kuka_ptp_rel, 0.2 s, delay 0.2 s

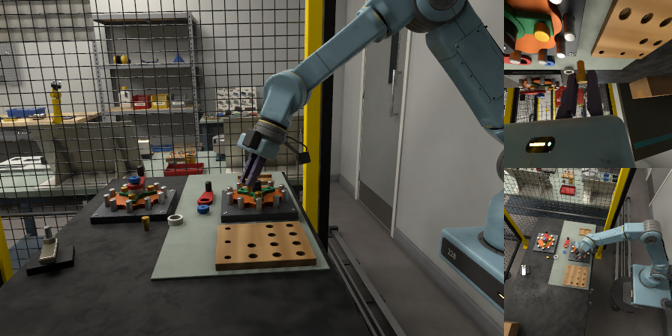R joints 17 30 15 98 5 34 -50, 653 -17 95, 43 21 -88, -43 90 0, 15. Torso joints 588. Base. Camera 683 694 318, -5 -96 -27, -100 6 -3

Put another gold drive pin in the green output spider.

PTP_REL {A1 3.35, A2 -1.13, A3 1.92, A4 2.36, A5 1.15, A6 -0.37, A7 -3.26}
GRIP(0.0)
